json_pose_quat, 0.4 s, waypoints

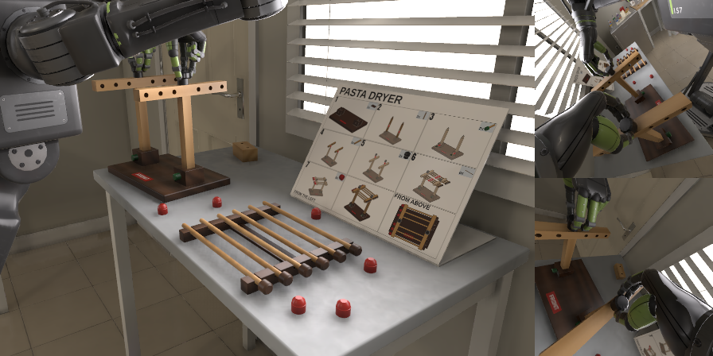R 395 -76 294, 0 1 -100, 92 40 0, 25, tips 15 27 124, 24 68 125, 6 67 125, -10 42 56, -22 41 51. L 424 151 295, 0 -1 -100, 10 99 -1, 25, tips 15 -28 124, 24 -68 125, 6 -67 124, -10 -42 56, -22 -41 51. Base. Camera -297 -926 401, 72 61 -33, 65 -76 0
{"right": {"position": [0.395, -0.076, 0.294], "rotation": [0.001, -0.547, -0.837, -0.003], "gripper": 0.025, "thumb": [0.015, 0.027, 0.124], "index": [0.024, 0.068, 0.125], "middle": [0.006, 0.067, 0.125], "ring": [-0.010, 0.042, 0.056], "little": [-0.022, 0.041, 0.051]}, "left": {"position": [0.424, 0.151, 0.295], "rotation": [0.000, 0.052, 0.999, -0.004], "gripper": 0.025, "thumb": [0.015, -0.028, 0.124], "index": [0.024, -0.068, 0.125], "middle": [0.006, -0.067, 0.124], "ring": [-0.010, -0.042, 0.056], "little": [-0.022, -0.041, 0.051]}, "base": [0.000, 0.000, 0.000]}

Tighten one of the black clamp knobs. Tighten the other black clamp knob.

{"right": {"position": [0.394, -0.076, 0.296], "rotation": [0.000, -0.548, -0.837, -0.002], "gripper": 0.010, "thumb": [0.019, 0.043, 0.120], "index": [0.022, 0.058, 0.122], "middle": [0.006, 0.060, 0.123], "ring": [-0.011, 0.042, 0.056], "little": [-0.021, 0.041, 0.051]}, "left": {"position": [0.422, 0.150, 0.295], "rotation": [0.000, 0.053, 0.999, -0.004], "gripper": 0.010, "thumb": [0.016, -0.046, 0.118], "index": [0.022, -0.056, 0.122], "middle": [0.006, -0.058, 0.121], "ring": [-0.010, -0.043, 0.056], "little": [-0.021, -0.042, 0.051]}}
